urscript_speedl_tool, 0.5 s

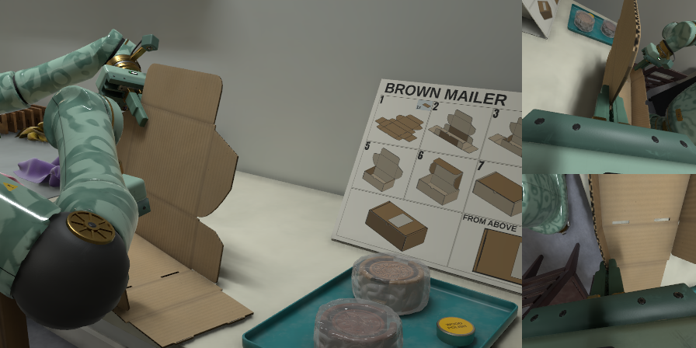R -189 357 746, 11 99 8, 67 -13 73, 2. L -205 218 1087, 42 48 -77, -77 -27 -58, 3. Base. Camera 1196, 0 28 96, 100 0 0

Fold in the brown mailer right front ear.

speedl(in_tool([0.008, 0.037, 0.001, 0.01, 0.01, -0.67]), a=5) # right
rq_move(255) # right
speedl(in_tool([0.000, 0.000, 0.000, 0.00, 0.00, 0.00]), a=5) # left
rq_move(255) # left
set_base([0.000, 0.000, 0.000])
